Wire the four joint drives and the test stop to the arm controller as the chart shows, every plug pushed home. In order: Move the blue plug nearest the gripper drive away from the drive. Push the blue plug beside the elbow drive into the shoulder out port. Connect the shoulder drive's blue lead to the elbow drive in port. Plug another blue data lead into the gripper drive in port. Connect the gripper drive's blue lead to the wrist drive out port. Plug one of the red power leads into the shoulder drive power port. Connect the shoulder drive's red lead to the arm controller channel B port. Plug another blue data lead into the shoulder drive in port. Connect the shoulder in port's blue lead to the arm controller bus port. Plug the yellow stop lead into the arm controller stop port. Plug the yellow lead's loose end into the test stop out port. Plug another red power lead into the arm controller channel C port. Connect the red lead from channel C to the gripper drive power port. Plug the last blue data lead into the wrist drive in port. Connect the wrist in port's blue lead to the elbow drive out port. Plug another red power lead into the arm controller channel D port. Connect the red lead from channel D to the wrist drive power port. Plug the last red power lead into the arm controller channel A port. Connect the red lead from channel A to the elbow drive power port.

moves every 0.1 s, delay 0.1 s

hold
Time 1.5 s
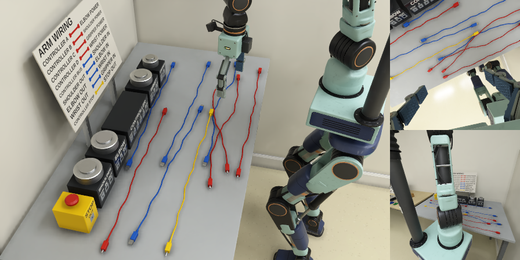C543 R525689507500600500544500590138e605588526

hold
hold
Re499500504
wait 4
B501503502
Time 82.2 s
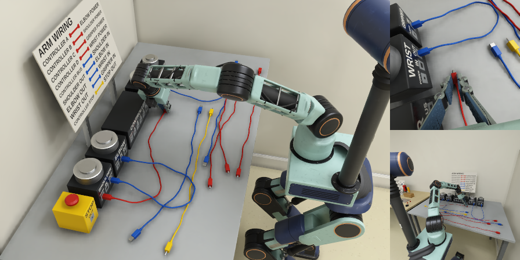C543 R468756558518587546593500464013e526669480

hold
hold
R501496499500493500500
R501491497500486500500
R502486495500483500500
R502483494500482500500
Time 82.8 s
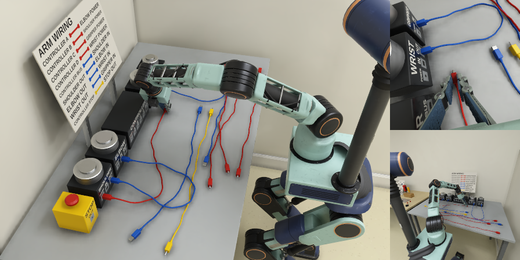C543 R469753558511587548597500477013e531662478

R502481492500481500500
R500480490500481500500
R500481489500481499500
R499483487500481499500
R498485484500481500500
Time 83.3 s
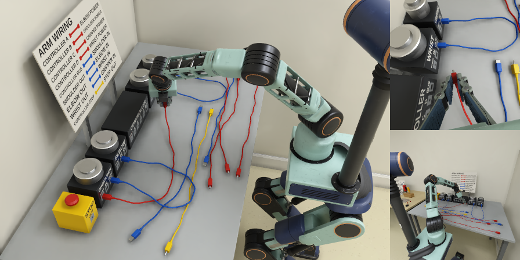C543 R469743553494587549599500513013e545649477

R497488482500481500500
R497492480500481500500
R496495480499481499500
R495497480499482499500
R494500480499481500500
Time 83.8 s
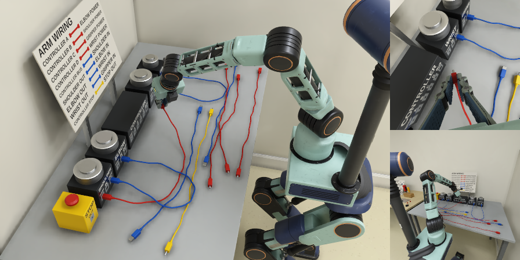C543 R467738542477587544588500548013e557640480

R494503480500480501500
R493504481500481501500
R492506482500481500500
R491508483499481500500
R490511485499481500500
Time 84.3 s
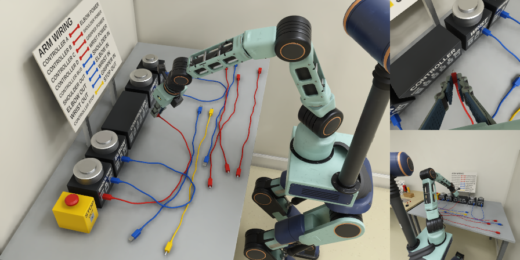C543 R463740533463586534568499574013e562637484

R489512487500481500500
R490513490500480500500
R492512493499481500500
R494509497499483500500
R496506498499485500500
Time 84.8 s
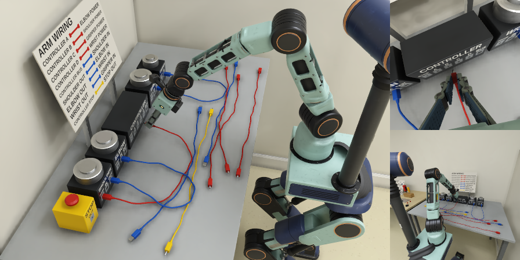C543 R457747527454587518535499594013e560636496

R498503499499491500500
hold
hold
hold
hold
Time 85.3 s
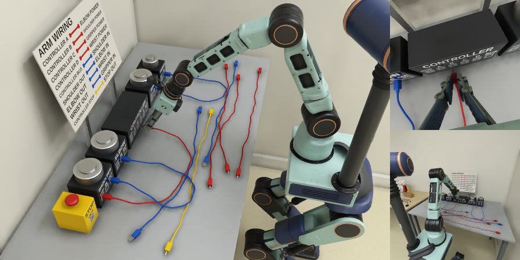C543 R456748526452587512524500597013e560636500

hold
R497501502
R493502503
R492502503
R493500502501500501500
R491499502
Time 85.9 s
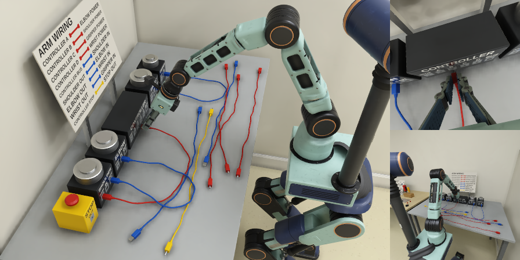C543 R454749528452587512525500597013e558638501

R490500502
R491500503
R493500502
hold
hold
R492501502
